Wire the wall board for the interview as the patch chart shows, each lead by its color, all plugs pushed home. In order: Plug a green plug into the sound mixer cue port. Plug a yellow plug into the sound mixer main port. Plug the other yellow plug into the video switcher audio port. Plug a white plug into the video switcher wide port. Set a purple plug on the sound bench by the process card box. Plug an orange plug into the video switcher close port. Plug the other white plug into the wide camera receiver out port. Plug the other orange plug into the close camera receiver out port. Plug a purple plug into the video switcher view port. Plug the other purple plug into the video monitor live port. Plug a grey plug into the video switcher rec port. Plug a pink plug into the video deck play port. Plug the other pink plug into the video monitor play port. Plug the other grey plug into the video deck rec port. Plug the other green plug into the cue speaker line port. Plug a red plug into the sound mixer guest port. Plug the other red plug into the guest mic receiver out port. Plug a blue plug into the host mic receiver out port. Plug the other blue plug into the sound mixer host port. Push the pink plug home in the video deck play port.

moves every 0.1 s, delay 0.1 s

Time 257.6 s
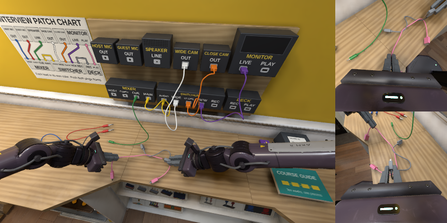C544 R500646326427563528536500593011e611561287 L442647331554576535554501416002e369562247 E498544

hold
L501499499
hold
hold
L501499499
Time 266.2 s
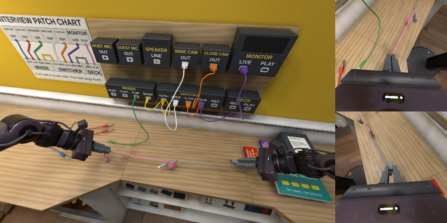C544 R571642323434567533545500589011e629556234 L436637333565574517526499403002e369560252 E498544

R505500499500501500500 L494501500501502500500
R506500499 L494501500500502500500
R506499499 L495501500500502500500
R506499500 L495500501500502500500
R505500500500501500500 L495500501500502500500
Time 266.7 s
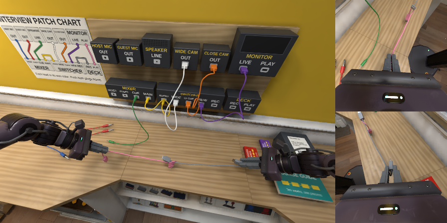C544 R574642323434567534546500589011e629556233 L433638334566574515523500403002e370560253 E498544

R505500500 L495501500500502500500
R506500499 L495501500500502500500
R506500499 L495501500500502500500
R506500500 L495501500500502500500
R505500500500501500500 L494501500500502500500
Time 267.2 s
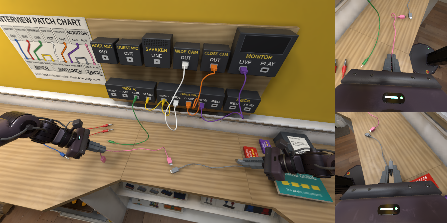C544 R577643323434567535547500588011e629555233 L430638334566574513519500402002e370560255 E498544

R504500500 L494501500500502500500
R505500500 L494501500500502500500
R505499500 L495501500500502500500
R505499500501501500500 L495501501500502500500
R505500500 L495500501
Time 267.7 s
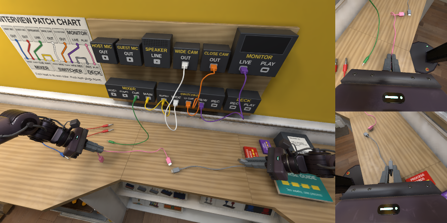C544 R580643324435567535548501588011e629555233 L427639335567574510515500401002e371560256 E498544

R505500499 L495500501500501500500
hold
hold
hold
hold
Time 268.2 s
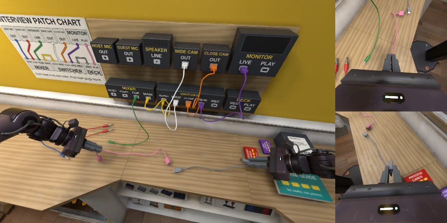C544 R582643324435567536549500587011e629555232 L425640336567574509513499401002e371561258 E498544

hold
hold
hold
hold
hold
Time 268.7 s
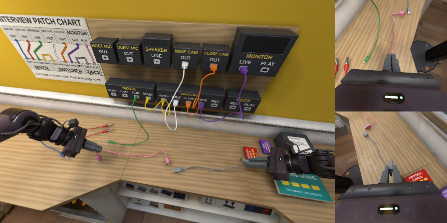C544 R582643324435567536549500587011e629555232 L425640336567574509513500401002e371560258 E498544

hold
R499498501499502502500
R499495502497504505500
R497493503496505509500
R496491505496507511500
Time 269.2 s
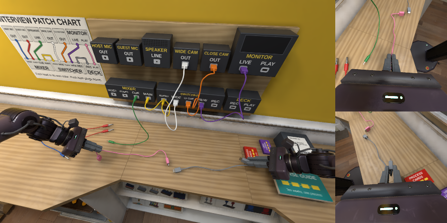C544 R581642325434565537551504586011e629555233 L425640336567574509513499401002e371560258 E498544

R496490505495508512500
R496490505495508513500
R495490505495508513500
R496490506495508512500
R496489505495508512500
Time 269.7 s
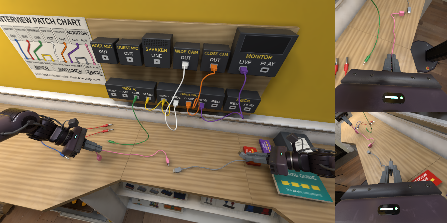C544 R579637328425553541559525577011e629556233 L425640336567574509513499401002e371560258 E498544

R496489505495508513500
R496489505495509513500
R496489506495508512500
R497490506495508512500
R497491506494508512500e501498506
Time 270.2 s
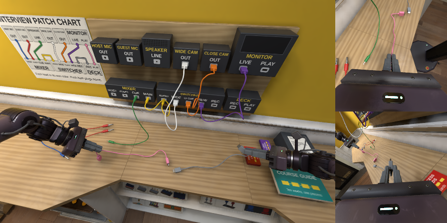C544 R577632332422539548562546563011e629556233 L425640336567574509513499401002e371560258 E498544

R497490506495508513500
R497490506495508513500e501497506
R497489506495508512500
R497489506495508512500
R495490506495509512500
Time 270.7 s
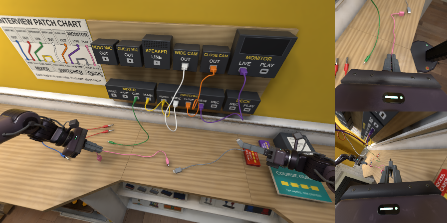C544 R576628336422526556557567548011e629557235 L425641336567574509513500401002e372561258 E498544

R493489508495509512500e501499509 Le500501502
R492489509495508513500
R490490509495508513500
R490488510495508512500
R489488510495508512500
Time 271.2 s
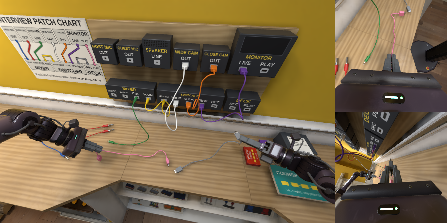C544 R572622341427515567545583532011e630556238 L425640336567574509513500401002e372560258 E498544

R489489510495508512500
R490489510494508512500
R490488510494508513500
R490488510495509513500
R490489510495509512500
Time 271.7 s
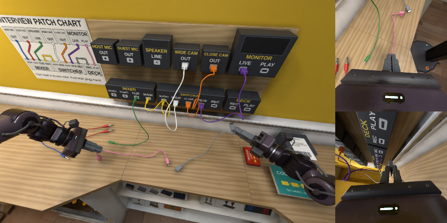C544 R566616347435506576527595516011e629557243 L425640336567574509513500401002e372560258 E498544

R489489509495508512500
R489489509495508512500e499505511
R487488511495508512500
R478487514496506509500
R470487516497504506500
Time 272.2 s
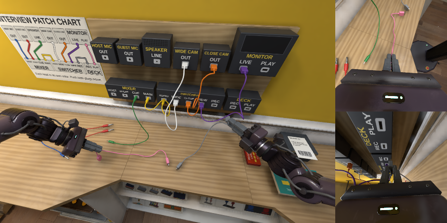C544 R560609353447501585506600503011e629558249 L425639336567574509513499401002e371560258 E498544

R472490513499503504500e494507523
R480494507
R490498502500500500500
hold
hold
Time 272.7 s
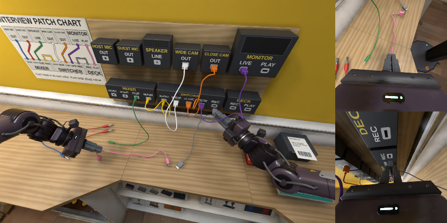C544 R548606359451500587500600500011e627561258 L426640335567574509513499401002e372560257 E498544

hold
R500499499
hold
R500499500
R501498502
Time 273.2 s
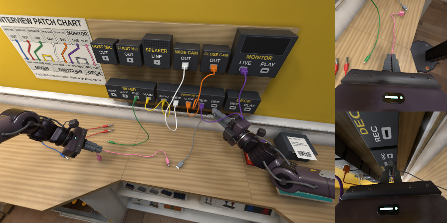C544 R548606359451500587500600500011e627561258 L426640336567574509513499401002e372560258 E498544

R501499503
R501499502
R501499502
R501499503
R501500503
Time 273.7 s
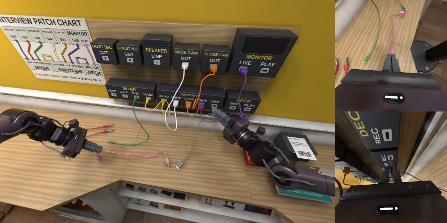C544 R548606361451500587500600500011e626561259 L426640336567574509513499401002e372560258 E498544

R501499502
R500499501
R500499501
R501500501
hold
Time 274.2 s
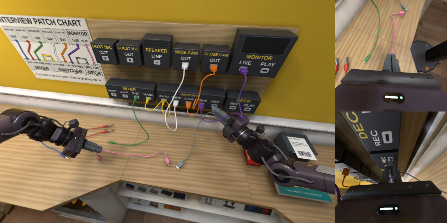C544 R548606363451500587500600500011e626562260 L426640336567574509513499401002e372560258 E498544

R501500501
R501500502
R501500502
R501500503
R500500499
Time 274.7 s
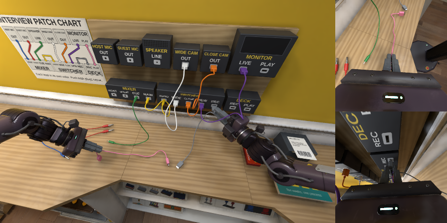C544 R548606364451499587500600500011e626562261 L426640336567574509513500401002e372560258 E498544

R500500499
hold
hold
hold
hold
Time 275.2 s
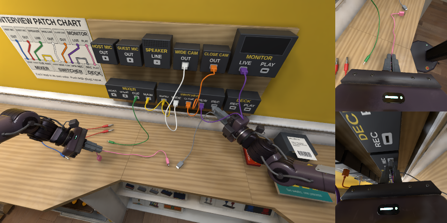C544 R548606363451499587500600501011e626562260 L426640336567574509513499401002e372560258 E498544

hold
R500499500
R500499501
R500499502
R501499503
hold
R501499504
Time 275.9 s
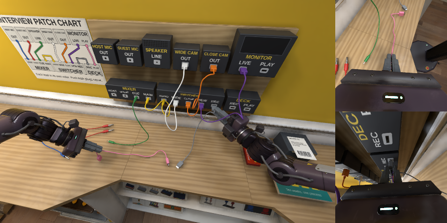C544 R548606364451500587500600500011e626562261 L425640336567574509513500401002e372560258 E498544

R501499505
R501499505
R501499506
R501499507
R501499507
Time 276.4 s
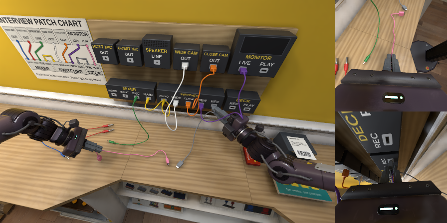C544 R548606365450500587500600500011e626562262 L425640336567574509513500401002e372561259 E498544

R501499507
R501499506
hold
R501499507500501499500
R502499507
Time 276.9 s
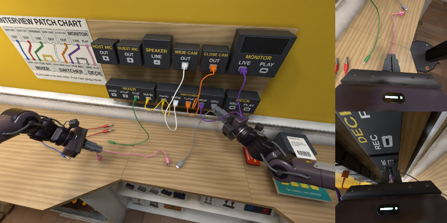C544 R549606366450500587500600500011e626562262 L426640336567574509513500401002e372561259 E498544

hold
hold
hold
R501498505
R501498502
R500498499
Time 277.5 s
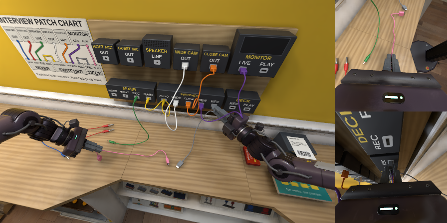C544 R549606366450500587501600500011e626562262 L425640336567574509513500401002e372561259 E498544

R500498497
R500498496
hold
hold
R500498497501500500517
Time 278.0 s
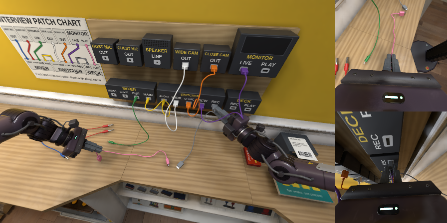C544 R549606364451501587501600500011e626561260 L426640335567574509513499401002e372560257 E498544

hold
hold
hold
hold
hold
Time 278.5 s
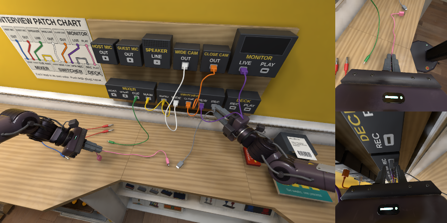C544 R549605364451500587501600501028e626562260 L426640336567574509513500401002e372560258 E498544

hold
hold
hold
R502499496 L502493498
R503500493 L505487498
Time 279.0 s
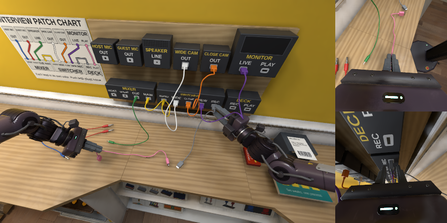C544 R549605364451500587501600501028e626562260 L426640335567574509513499401002e372560258 E498544

R505501489 L508480498
R507501487 L511474497501500499500
R507500487 L511471497
R506500487 L510471497500500499500
R506501487 L510472498500501498500
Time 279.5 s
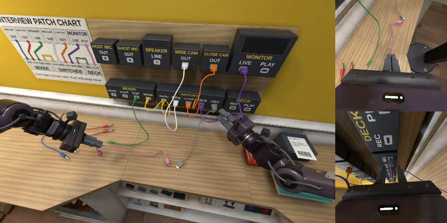C544 R552606358451500587501600501028e627561256 L430627335567573510514500401002e370558255 E498544

R507501486499500501500 L511473497
R506502486497500502500 L511474496
R505504486494500502500 L511475496
R504507485491500502500 L512478496500500499500
R504509485488500503504 L512481497
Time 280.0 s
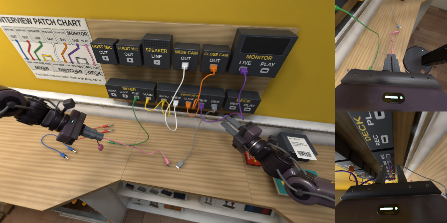C544 R555608351451505587498600494028e629558248 L436613334569572509513500401002e370556253 E498544

R503509485487500504500 L513482497500500499500
R502508485487500504500 L513482497
R502509485486500504500 L512481497501500499500
R502509484486500504500 L512481496
R502508483487500504500 L513481496500500499500
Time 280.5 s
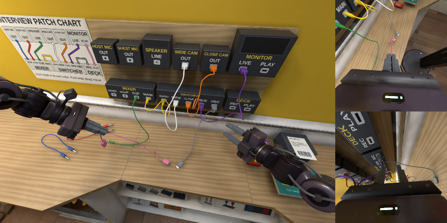C544 R556613343450523584491595469032e630554237 L443603332570571510513500401002e370554253 E498544

R503508483487500504500 L513481497
R503509483486500504500e498498483 L512482497
R502510483486500504503 L512481497e501494505
R502510483487500504500 L512481496500500499500
R501509483487500504500 L512481496
